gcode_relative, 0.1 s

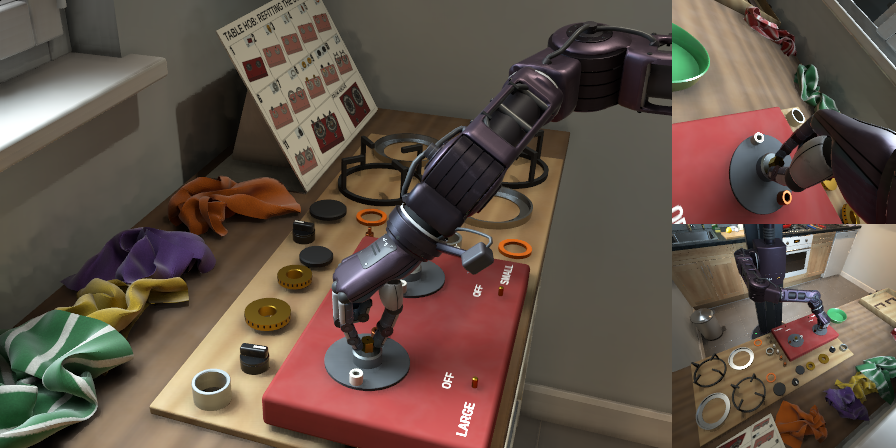R 493 187 88, 0 0 -100, 76 65 0, 4, tips 12 26 104, 13 47 105, 5 38 58, -8 35 52, -18 34 47. Base. Camera 201 756 586, 44 -76 -49, -87 -50 0

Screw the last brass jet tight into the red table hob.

G91 G1 X0.0 Y0.0 Z0.0 A0.0 B0.0 C0.0 S9.8
M100 (thumb) 0.0 -1.7 0.0
M100 (index) -0.3 1.5 -0.1
